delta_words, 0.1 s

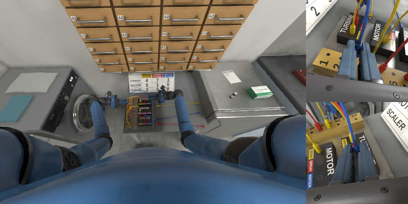R -21 701 448, -91 39 12, 13 0 99, 12. L -208 703 413, 91 35 21, 22 1 -98, 10. Base. Camera 794, 0 86 50, 100 0 0

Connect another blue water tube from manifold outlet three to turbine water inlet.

R left 2 down 14 tipleft 1 close 12 L right 5 down 13 near 1 tipright 1 close 10 B500500500
